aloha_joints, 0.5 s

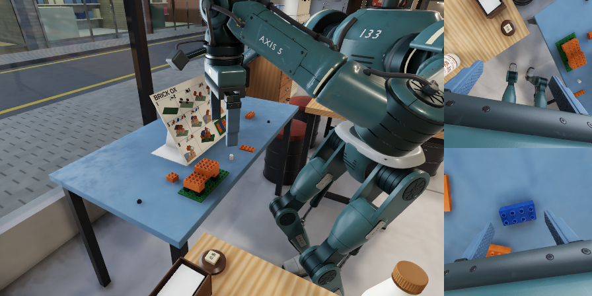R joints 72 90 -126 52 -50 51 -33, 195 -738 50, 0 0 -100, -34 -94 0, 85. L joints 85 30 -61 84 82 -115 51, 512 169 359, 0 0 -100, 0 -100 0, 110. Torso joints 381. Base. Camera 633 614 575, -22 -84 -50, -97 26 0
[1.481, 0.526, -1.071, 1.472, 1.438, -2.013, 0.897, 1.00, 1.250, 1.566, -2.193, 0.906, -0.867, 0.884, -0.575, 0.77, 0.381, 0.000, 0.000, 0.000]

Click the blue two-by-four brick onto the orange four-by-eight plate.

[1.482, 0.526, -1.071, 1.473, 1.438, -2.014, 0.897, 1.00, 1.085, 1.470, -2.200, 0.820, -0.664, 0.807, -0.674, 0.70, 0.381, 0.000, 0.000, 0.000]
